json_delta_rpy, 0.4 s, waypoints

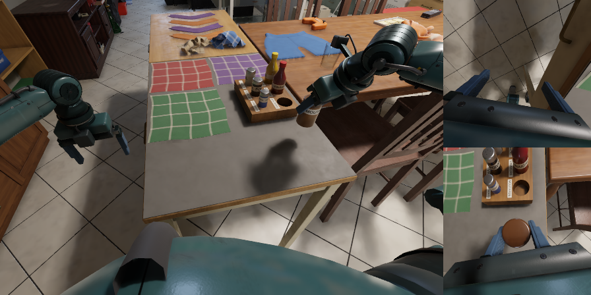R 461 -363 863, 49 7 -87, 14 -99 0, 47. L 543 195 755, 0 0 -100, 0 -100 0, 110. Base. Head -16 48. Camera 105 -22 1185, 64 -18 -74, -27 -96 0

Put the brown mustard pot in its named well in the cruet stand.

{"right": {"position": {"x": 91.5, "y": -8.2, "z": 0.5}, "rotation": {"roll": 0.0, "pitch": -0.4, "yaw": -9.5}, "grip": 0.38}, "left": {"position": {"x": -0.1, "y": 0.1, "z": 0.1}}}
